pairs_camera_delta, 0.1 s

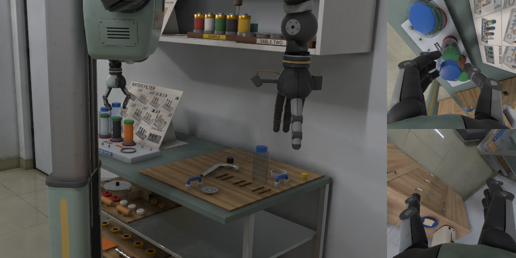R 219 10 1053, -3 97 23, 4 -23 97, 126, tips 0 -75 145, 23 74 147, 0 74 147, -23 74 147. L -357 -108 2186, 0 98 20, 97 -5 23, 53, tips 0 34 145, 23 -28 146, 0 -37 147, -23 -31 146. Base. Camera 614, 2 -97 -23

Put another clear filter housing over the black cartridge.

R: index index_x=+0 index_y=+0 index_z=+0 middle middle_x=+0 middle_y=+0 middle_z=+0 ring ring_x=+0 ring_y=+0 ring_z=+0 | L: position x=+0 y=+14 z=+4 rotation rx=+0.1 ry=+0.0 rz=+0.1 grip=-15 thumb thumb_x=+0 thumb_y=-14 thumb_z=-3 index index_x=+0 index_y=+4 index_z=-1 middle middle_x=+0 middle_y=+14 middle_z=-2 ring ring_x=+0 ring_y=+7 ring_z=-1 | base forward=+0 left=+0 turn_left=+0.0
